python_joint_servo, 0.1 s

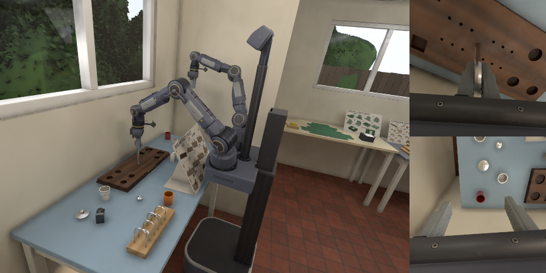R joints 11 24 22 54 -29 104 -8, 500 -320 463, 0 0 -100, -18 98 0, 77. L joints -11 51 -18 74 -8 57 31, 583 211 150, 0 0 -100, -46 89 0, 9. Torso joints 595. Base. Camera -175 1153 721, 31 -87 -37, -92 -38 11
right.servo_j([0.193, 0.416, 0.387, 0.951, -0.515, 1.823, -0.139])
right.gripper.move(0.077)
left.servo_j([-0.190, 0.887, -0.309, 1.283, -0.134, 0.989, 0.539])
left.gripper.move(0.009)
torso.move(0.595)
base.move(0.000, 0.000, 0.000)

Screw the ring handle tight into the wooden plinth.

left.servo_j([-0.143, 0.878, -0.232, 1.287, -0.206, 0.992, 0.249])
left.gripper.move(0.000)
